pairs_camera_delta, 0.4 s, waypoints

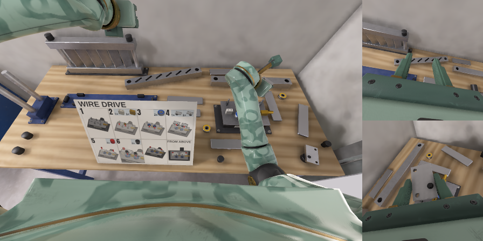R 315 -143 573, 68 -11 73, 57 71 -42, 48. L -162 -291 433, 3 -43 90, 100 3 -1, 46. Base. Camera 660, 0 -50 -87

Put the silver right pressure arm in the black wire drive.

R: position x=+0 y=+27 z=+62 rotation rx=+0.1 ry=+12.5 rz=+21.6 grip=-10 | L: position x=-1 y=+0 z=+0 | base forward=+0 left=+0 turn_left=+0.0
